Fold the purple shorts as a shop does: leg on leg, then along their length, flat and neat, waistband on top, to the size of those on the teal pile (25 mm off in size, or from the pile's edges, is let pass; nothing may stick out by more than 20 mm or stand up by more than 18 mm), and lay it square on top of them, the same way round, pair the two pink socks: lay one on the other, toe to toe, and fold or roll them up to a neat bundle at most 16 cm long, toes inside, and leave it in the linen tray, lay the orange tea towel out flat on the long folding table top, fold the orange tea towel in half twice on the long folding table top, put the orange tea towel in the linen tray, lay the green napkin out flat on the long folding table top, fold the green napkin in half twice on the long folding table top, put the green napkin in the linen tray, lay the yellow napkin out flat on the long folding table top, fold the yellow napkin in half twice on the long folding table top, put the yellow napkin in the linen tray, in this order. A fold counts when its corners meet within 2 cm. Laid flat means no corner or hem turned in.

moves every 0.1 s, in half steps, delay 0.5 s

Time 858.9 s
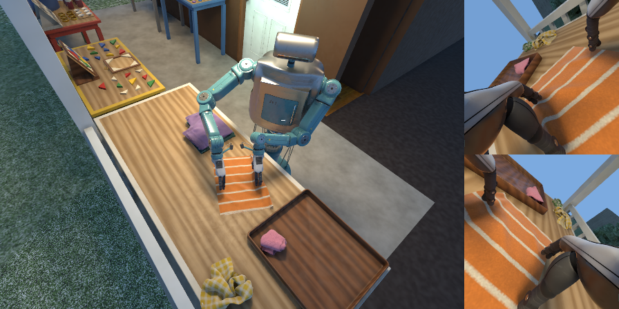C550 R493780436500600500515500401096t515490624i521603625m504604625e470718528 L542780443500600500485500599096t515510624i521396625m504395626e606748491

R500524503 L491520498e499494492
R500524503 L494520501497500500500
R502522501 L497522500e506498492
R502518501 L499518502
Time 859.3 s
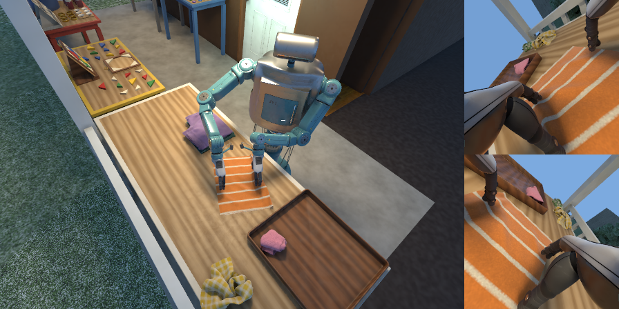C550 R494781436500600500515500401096t515490624i521603625m504604625e470718528 L540781443500600500485500599096t515510624i521396625m504395626e605747490

L501508498
R500502500498500499500
hold
hold
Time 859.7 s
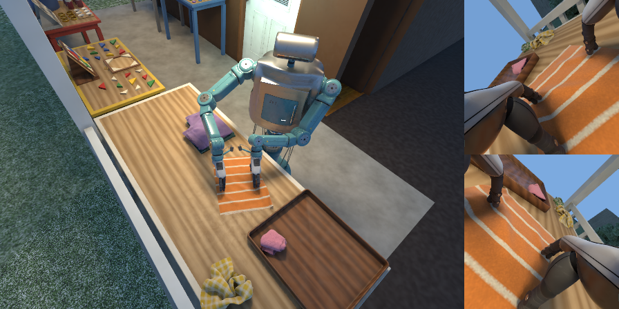C550 R494786437500600499515499401096t515490624i521603625m504604625e471721528 L539785443500600498486502599096t515510624i521396625m504395626e605746489

hold
R500504500 L500504500
R500508500 L500508500
R500510500 L500510500
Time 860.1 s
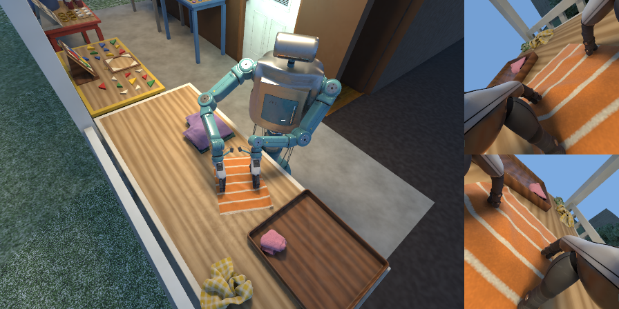C550 R494787437500600499515499401096t515490624i521603625m504604625e471721529 L539786443500600498486502599096t515510624i521396625m504395626e606746489

R500508500 L500508500
R500510500 L500508500
L500510500
R499510502 L500512500
Lt501501500
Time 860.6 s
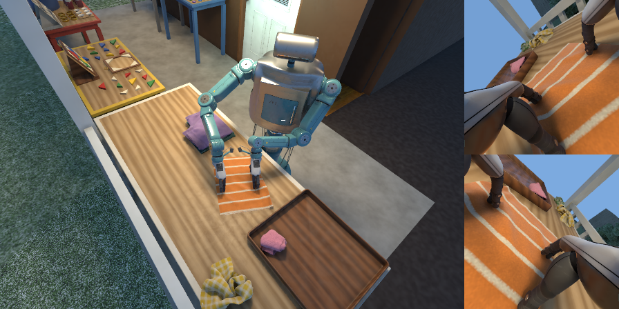C550 R494788437500600499515499401096t515489624i521603625m504604625e471722528 L539788443500600498486502599096t515510624i521396625m504395626e606747489

Lm501500500
R499512502 L500510500
Rt501502501
Rm501501500 Lt502500500m501501500
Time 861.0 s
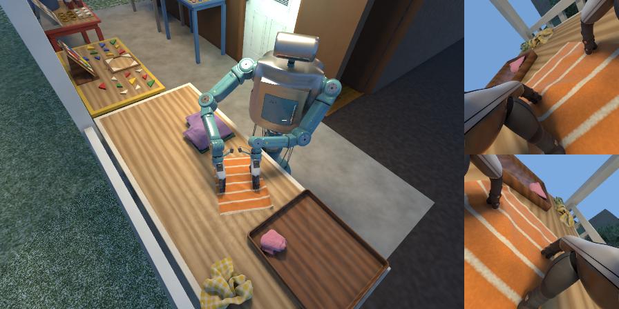C550 R494788436500600498515498401096t515489623i521603625m504604625e472722528 L539789443500600498486502599096t514511623i521396625m504395625e606747489

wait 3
Rt500505501i500496500m500495500 Lt501491502i500505501m500506501
R502510501t500508501i500496500
Ri500498500m500494500 Lt501491501i500506500
R499510502t500508501i500501499m500494501 Li500504500m500506501
R499510502t500508501i500502499m500494501 L501508498t501493500i500504499m500505500
Rt500508501i500503499m500494501 Lt501493501i500505500m500505500
Rt500507501i500507498m500495500 Lt500492501i500505500m500505500
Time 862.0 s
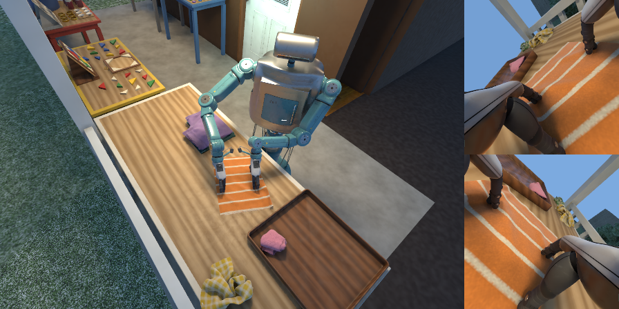C550 R494788436500600498515498401096t515489623i521600626m504603625e472722528 L539789443500600498486502599096t514510624i521399625m504397625e606747489

Rt501507501m500495500 Li500506500m500506500
R499510502m500495500 Li500505500
Rm500495500 Lt501493500i500505500m500506500
Rt500506500m500495500 L503510500i500506500m500506500
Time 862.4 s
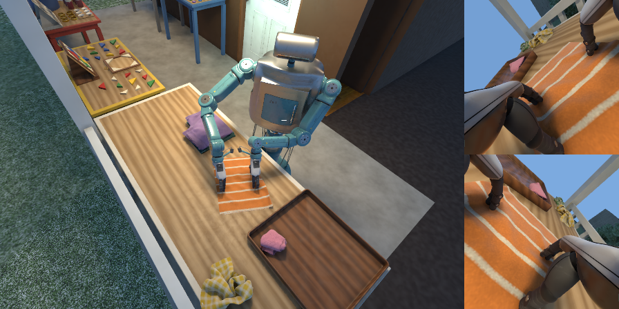C550 R494788436500600498515498401087t515495624i521597627m504598625e472722528 L539788443500600498486502599086t515504624i521405625m504400625e606747489

Rm500495500 Lt501493500
R499508502t500506500m500495500 L503508500t501492501i500505500m500505501
Rt501507500m500495500 Li500506501m500505501
R499510502t501507500m500495500 Lt500493500i500505500m500505500
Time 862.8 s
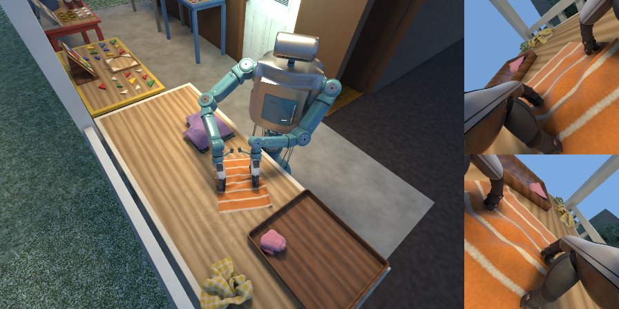C550 R494788436500600498515498401085t515498624i521602626m504594625e472722528 L539788443500600499486501599079t514502624i521411625m504405625e606746489

Rt501507501m500495501 L501510498t500494500i500505500m500505500
Rt500508501m500495501 Lt500494500i500505500m500505500
Rm500495500 Lt501493500i500505500m500505500
Rt500506500m500495500 Li500505500m500505500
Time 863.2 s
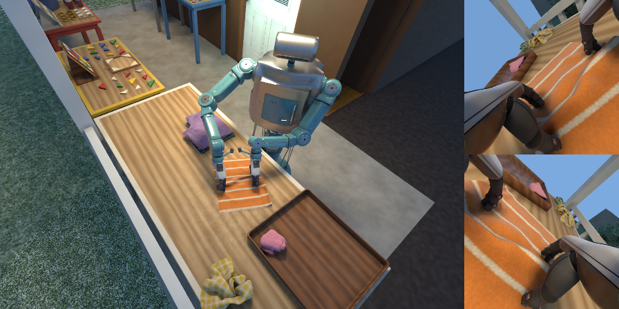C550 R494788436500600499515499401080t514501624i521602625m504590625e472722528 L539788443500600499486501599069t515497624i521417625m504410625e606747489

R499510502m500495500 L503508500t501494500i500505500m500505500
Rm500495500 Lt501493500i500506500m500505500
Rt501505500m500495500 L503510500i500506500m500505500
Rt501505500m500495500 Lt500494501i500506500m500505500
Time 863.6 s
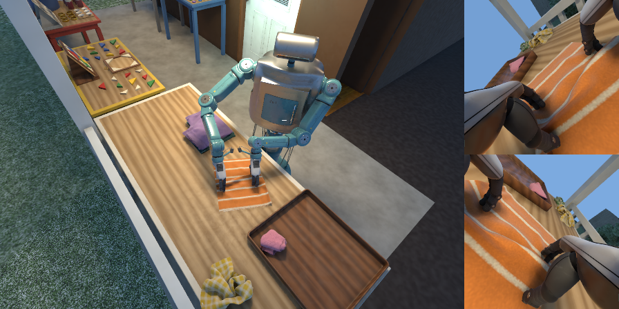C550 R494788437500600499515499401074t515505624i521602625m504585625e472722528 L539788443500600498486502599061t514494624i521422626m504416625e606746489

Rt501505500m500495500 Lt500494500i500506499m500505500
Rt501505500m500495500 Lt500494500i500507499m500505500
Rt500506500m500496500 Li500506500m500505500
Rm500496500 Lt500494500m500505500
